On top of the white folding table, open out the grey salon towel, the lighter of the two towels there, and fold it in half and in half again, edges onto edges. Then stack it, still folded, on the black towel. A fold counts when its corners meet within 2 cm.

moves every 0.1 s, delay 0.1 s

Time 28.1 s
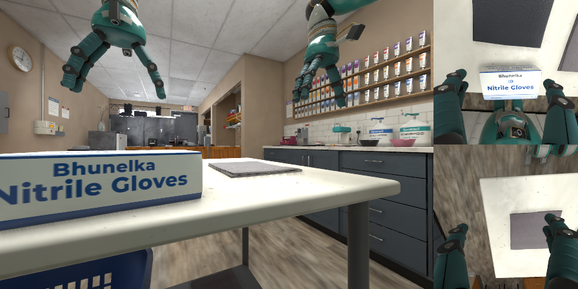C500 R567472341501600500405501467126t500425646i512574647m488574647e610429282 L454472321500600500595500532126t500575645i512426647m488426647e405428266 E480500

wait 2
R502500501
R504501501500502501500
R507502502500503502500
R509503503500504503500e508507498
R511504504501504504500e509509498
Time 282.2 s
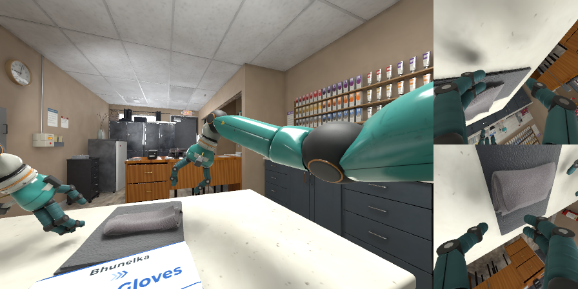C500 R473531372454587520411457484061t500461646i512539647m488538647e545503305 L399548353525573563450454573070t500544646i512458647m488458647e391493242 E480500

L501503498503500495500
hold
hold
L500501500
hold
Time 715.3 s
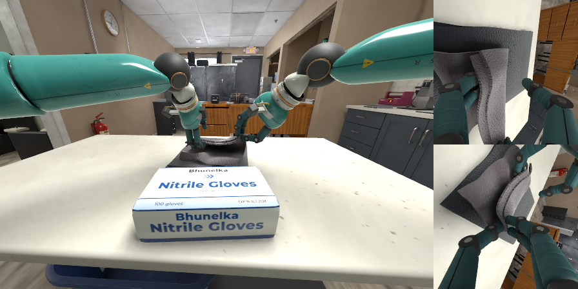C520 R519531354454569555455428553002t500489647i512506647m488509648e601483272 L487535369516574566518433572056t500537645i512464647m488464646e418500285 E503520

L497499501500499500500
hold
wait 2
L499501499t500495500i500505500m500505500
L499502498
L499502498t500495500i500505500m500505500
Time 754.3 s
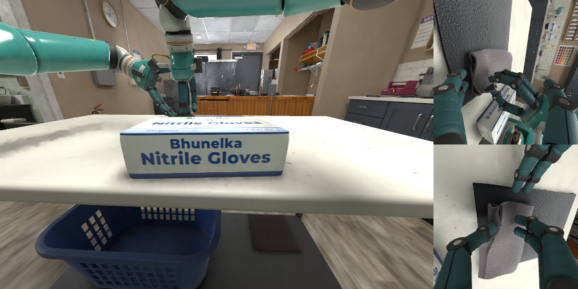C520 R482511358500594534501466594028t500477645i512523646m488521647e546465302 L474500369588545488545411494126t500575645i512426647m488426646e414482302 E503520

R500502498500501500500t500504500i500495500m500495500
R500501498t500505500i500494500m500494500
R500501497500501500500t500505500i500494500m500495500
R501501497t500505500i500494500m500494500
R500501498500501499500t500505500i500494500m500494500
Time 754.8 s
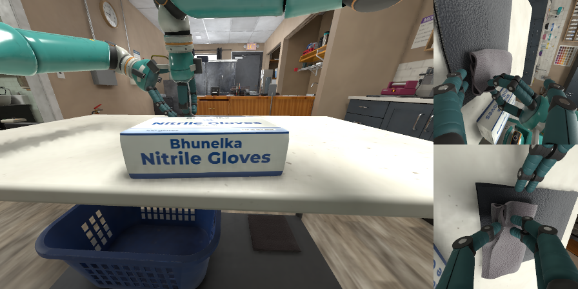C520 R482512357501594534503466594013t500484645i512515647m488514647e546465302 L474500369588545488545411494126t500575645i512426647m488426646e414482302 E503520

R500501498t500505500i500494500m500494500
R500501498500501500500t500505500i500494499m500494499
R501501498t500505500i500493499m500494499
R500501498500501500500t500506499i500493499m500494499
R500501498t500501499m500493499
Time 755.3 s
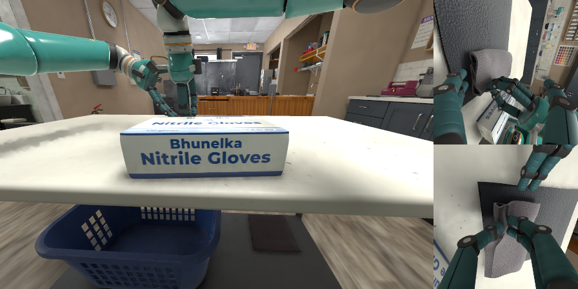C520 R482512356502594534504466594003t500488646i512509648m488508648e547465302 L474500369588545488545411494126t500575645i512426647m488426646e414482302 E503520

Ri500492499m500492499
Ri500492499m500497499
Rt500509497i500494497m500495497
Rt500515494i500492495m500491495
Rt500519493i500490494m500488494
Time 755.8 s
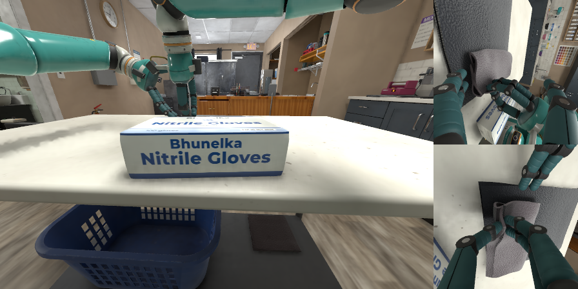C520 R482512355502594534505466594002t500487647i512505648m488507648e547466302 L474500369588545488545411494126t500575645i512426647m488426646e414482302 E503520

Rt500517493
hold
R500499501501501500500
R500497502
R501495503502502500500
R502493504503503500500
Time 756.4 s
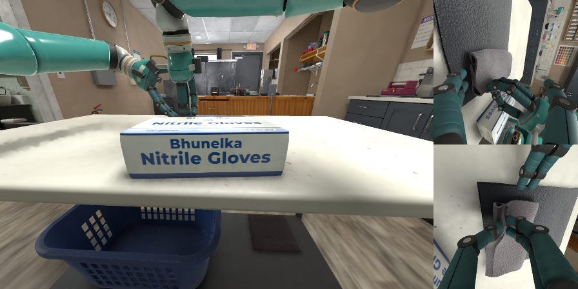C520 R482511356503594535506465593001t500488646i512507648m488507648e547465302 L474500369588545488545411494126t500575645i512426647m488426646e414482302 E503520

R502493505503503500500
R502493505503503500500
R503493505503503500500
R503493506503503500500
R503494506502503500500
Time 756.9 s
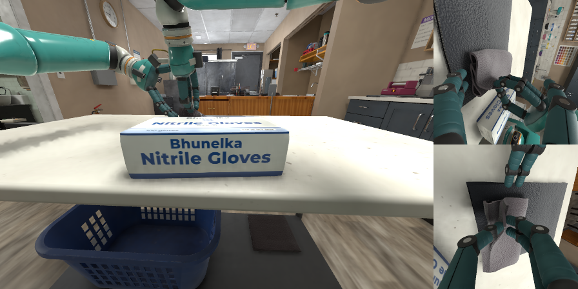C520 R484507359505591540511459591001t500488646i512507648m488507648e547463302 L474500369588545488545411494126t500575645i512426647m488426646e414482302 E503520

R502496505502502500500
R502497504502501499500
R501497503501501499500
R500498501501501500500
R500500500
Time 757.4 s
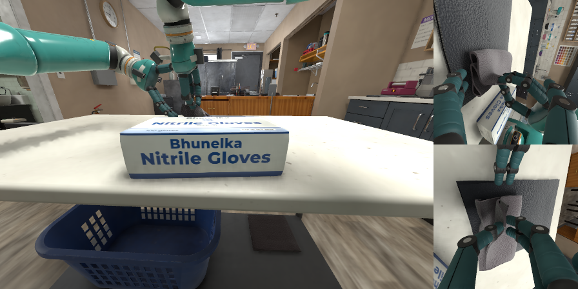C520 R485505361507590543514457589001t500488646i512507648m488507648e546462302 L474500369588545488545411494126t500575645i512426647m488426646e414482302 E503520

hold
hold
R500500500
L500500500499498499500
L499501500495495499500
L498501500492492499500
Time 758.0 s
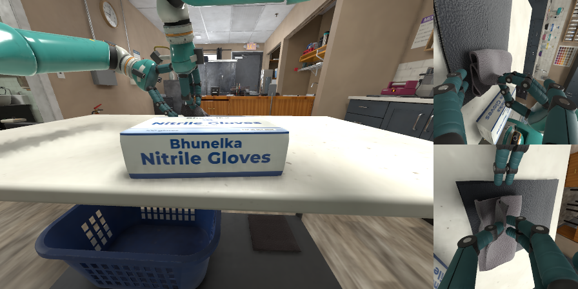C520 R485505361506590543514456589001t500488646i512507648m488507648e547462302 L474500369589545489545411495126t500575645i512426647m488426646e413483301 E503520

L499501500489490499500
L499502499488488499500
L498501500487487499500
L498501500487487498500
L499501500487487498500
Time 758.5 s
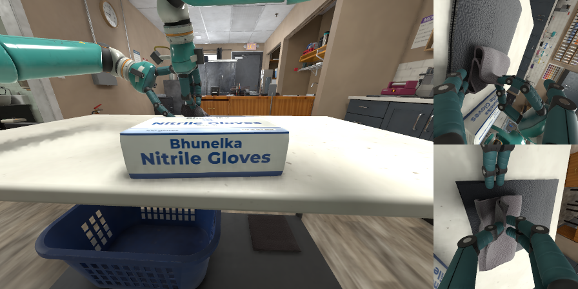C520 R485505361506590543514456589001t500488646i512507648m488507648e547462302 L474501369591542498542412522126t500575645i512426647m488426646e407487297 E503520

L499502499487488499500
L500501499487488499500
L504502499490490499500
L510502498
L514502498499499500500
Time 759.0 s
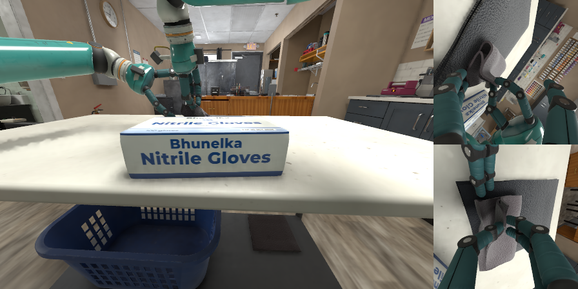C520 R485505361506590543514456589001t500488646i512507648m488507648e547462302 L474501369591541509531419550126t500575645i512426647m488426646e400489293 E503520

L517501499
L516501501
L514501502
L510501502
L507500502
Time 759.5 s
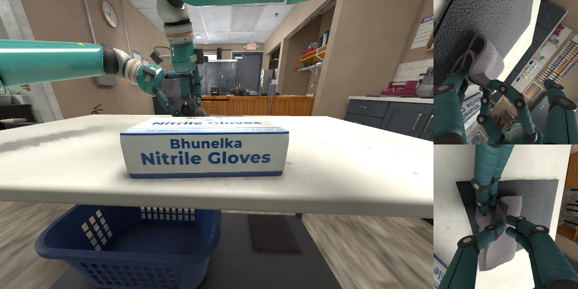C520 R485505361506590543514456589001t500488646i512507648m488507648e546462302 L482502369591541509531420551126t500575645i512426647m488426646e403490294 E503520

L505500501
hold
hold
hold
L497500499
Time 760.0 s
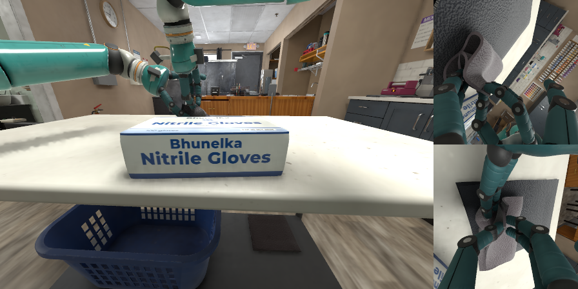C520 R485505361506590543514456589001t500488646i512507648m488507648e547462302 L484502369591541509531420551126t500575645i512426647m488426647e404490295 E503520

L493500499
L490500498
L488499498
L488499498500500499500
L488499498
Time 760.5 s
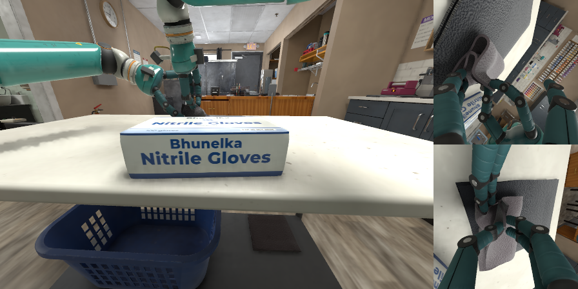C520 R485505361506590543514456589001t500488646i512507648m488507648e547462302 L480502368591541509531420551126t500575645i512426647m488426647e402490294 E503520

L487499498
L487498499
L490498501499500500500
L493498502498500500500
L496498502497500499500
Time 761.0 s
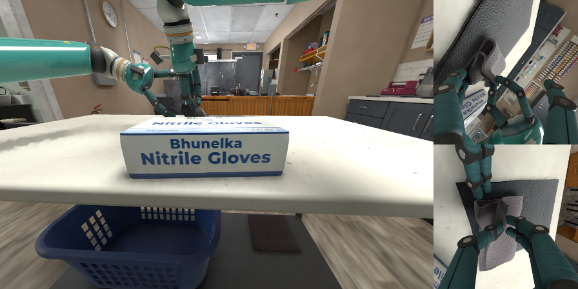C520 R485505361506590543514456589001t500488646i512507648m488507648e547462302 L473501368591540509530420552126t500575645i512426647m488426647e399489292 E503520

L497498502496500499500
hold
hold
hold
L503501500500501500500
L506501501500504500500
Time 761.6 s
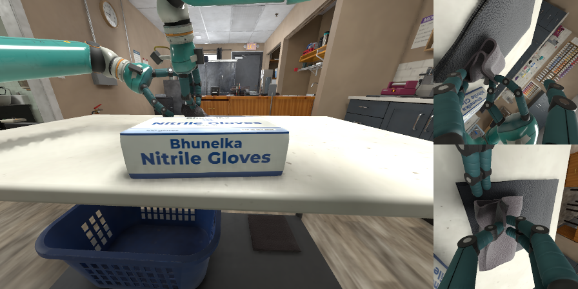C520 R485505361506590543514456589001t500488646i512507648m488507648e547462302 L472500369591540507530422555126t500575645i512426647m488426647e400488293 E503520

L509501501500506500500
L510502501500507500500
L511502501500506500500
L512501501500505500500
L512501501
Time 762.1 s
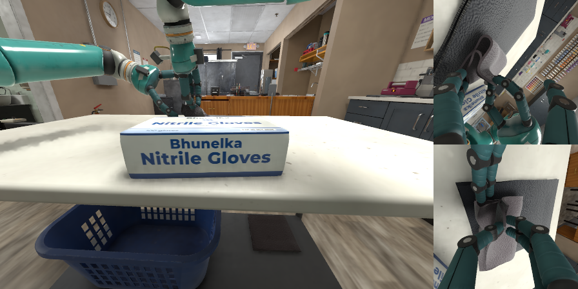C520 R485505361506590543514456589001t500488646i512507648m488507648e546462302 L477501369592539498535422552126t500575645i512426647m488426647e407487297 E503520

L511501501
L511502501500500500500
L511501502
L510501504
L509501505
